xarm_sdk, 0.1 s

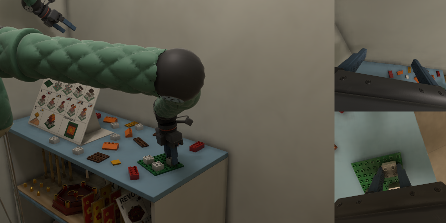R 601 -425 29, 12 -3 -99, -22 -98 0, 30. L 705 380 440, 75 -18 -64, -8 -98 18, 110. Base. Camera -312 -1281 643, 68 66 -32, 69 -72 -1
right.set_servo_cartesian([600.5, -424.7, 28.9, -180.0, -7.1, -12.6])
right.set_gripper_position(235)
left.set_servo_cartesian([705.2, 379.7, 439.6, 164.3, -48.6, 7.2])
left.set_gripper_position(850)
base.move(0.0, 0.0, 0.0)

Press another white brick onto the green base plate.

right.set_servo_cartesian([600.1, -424.3, 21.2, -180.0, -7.1, -12.6])
right.set_gripper_position(0)
left.set_servo_cartesian([704.5, 379.8, 440.0, 164.3, -48.6, 7.2])
base.move(0.1, 0.0, 0.0)
